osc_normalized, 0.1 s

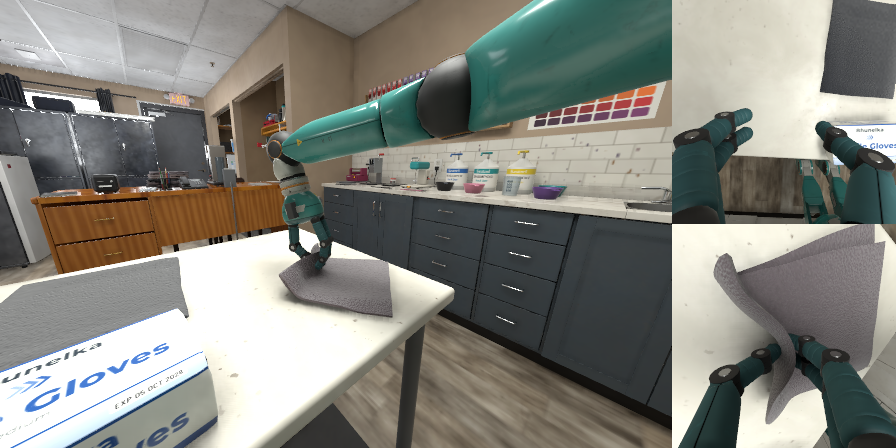R 547 -315 888, -23 -12 -96, -84 -47 26, 2, tips 0 -11 146, 12 7 148, -12 9 148. L 499 291 1116, 29 0 -96, 1 -100 0, 70, tips 0 44 146, 12 -42 147, -12 -43 147. Head -40 14. Camera 179 -60 1082, 74 -63 -25, -65 -76 0

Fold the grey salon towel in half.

[0.010, -0.030, -0.002, 0.005, -0.013, -0.103, 1.00, 0.000, 0.000, 0.000, 0.000, 0.000, 0.000, 0.000, 0.000, 0.000, 0.000, 0.000, 0.000, 0.000, 0.000, 0.000, -0.10, 0.000, 0.000, 0.000, 0.000, 0.000, 0.000, 0.000, 0.000, 0.000, 0.000, 0.000]
